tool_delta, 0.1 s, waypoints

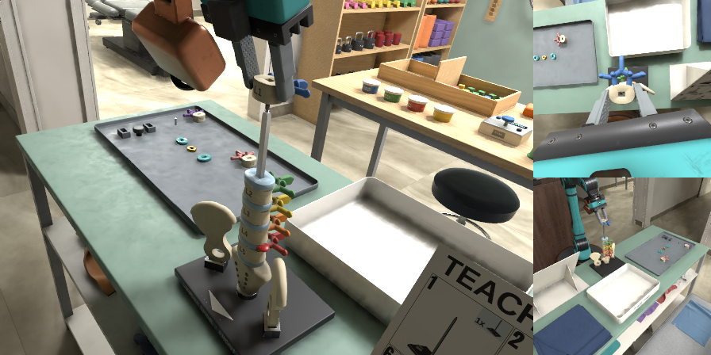R 16 141 447, 25 92 29, 75 0 -66, 41. Camera 1268, 5 52 85, 99 -10 0

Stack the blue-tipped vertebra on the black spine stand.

R485500537500500501490
